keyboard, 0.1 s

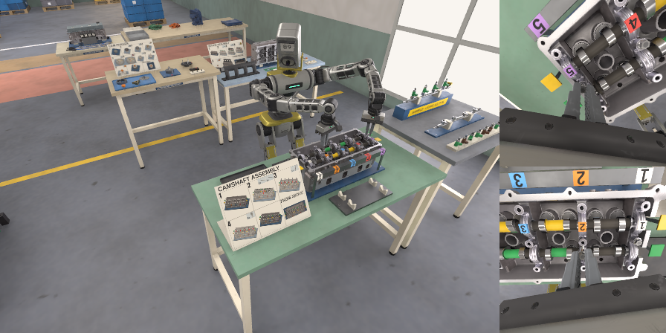R 361 813 1203, 0 100 1, -78 0 -62, 9. L 647 848 1349, 0 100 -1, -92 0 39, 9. Base. Camera 1042, -2 62 78, 100 3 0

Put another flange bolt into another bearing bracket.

R> f1 x9 L> x9
